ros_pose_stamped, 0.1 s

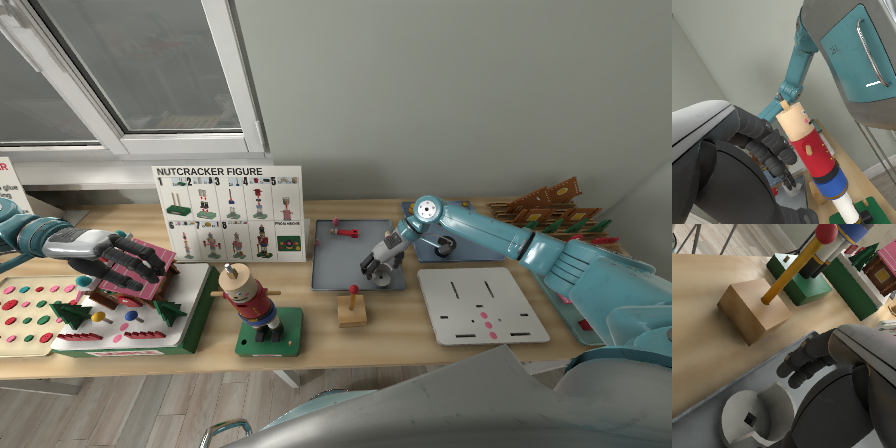R 398 -243 52, 0 0 -100, -4 100 0, 73, tips 15 3 124, 24 91 125, 7 91 125. L 391 254 261, -33 -47 -82, 13 84 -53, 43, tips 15 -18 124, 24 -76 126, 7 -76 126. Base. Head -16 48. Camera 111 -22 624, 64 -18 -74, -28 -96 0
right_pose: {position: {x: 0.3975, y: -0.2435, z: 0.0519}, orientation: {x: 0.022, y: -1.000, z: 0.000, w: 0.000}}
right_gripper: {position: 0.0731}
right_thumb: {thumb_x: 0.0151, thumb_y: 0.0029, thumb_z: 0.1244}
right_index: {index_x: 0.0240, index_y: 0.0908, index_z: 0.1251}
right_middle: {middle_x: 0.0067, middle_y: 0.0911, middle_z: 0.1254}
left_pose: {position: {x: 0.3908, y: 0.2540, z: 0.2609}, orientation: {x: -0.108, y: -0.948, z: 0.263, w: 0.147}}
left_gripper: {position: 0.0429}
left_thumb: {thumb_x: 0.0151, thumb_y: -0.0181, thumb_z: 0.1242}
left_index: {index_x: 0.0240, index_y: -0.0759, index_z: 0.1256}
left_middle: {middle_x: 0.0067, middle_y: -0.0760, middle_z: 0.1256}
base: {forward: 0.0000, left: 0.0000, turn_left: 0.000}
head: {pan: -0.279, tilt: 0.839}

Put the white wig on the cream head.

right_pose: {position: {x: 0.3976, y: -0.2436, z: 0.0426}, orientation: {x: 0.021, y: -1.000, z: 0.000, w: -0.001}}
right_gripper: {position: 0.0728}
right_thumb: {thumb_x: 0.0155, thumb_y: 0.0033, thumb_z: 0.1244}
right_index: {index_x: 0.0240, index_y: 0.0905, index_z: 0.1251}
right_middle: {middle_x: 0.0067, middle_y: 0.0908, middle_z: 0.1254}
left_pose: {position: {x: 0.3910, y: 0.2542, z: 0.2608}, orientation: {x: -0.108, y: -0.948, z: 0.263, w: 0.146}}
left_gripper: {position: 0.0426}
left_thumb: {thumb_x: 0.0152, thumb_y: -0.0178, thumb_z: 0.1243}
